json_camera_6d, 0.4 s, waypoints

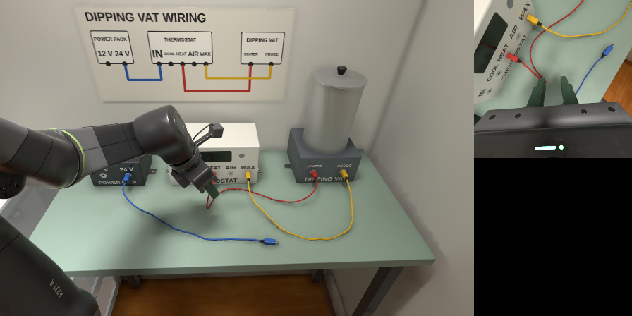R -66 75 698, 32 57 76, 59 50 -63, 27. Camera 593, 2 -79 -61
{"arm": {"position": [-0.066, 0.075, 0.698], "rotation": [0.740, -0.648, 0.178, 0.592, 0.504, -0.629], "gripper": 0.027}}

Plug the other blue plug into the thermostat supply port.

{"arm": {"position": [0.022, 0.109, 0.672], "rotation": [0.903, -0.406, -0.143, 0.148, 0.605, -0.782], "gripper": 0.027}}
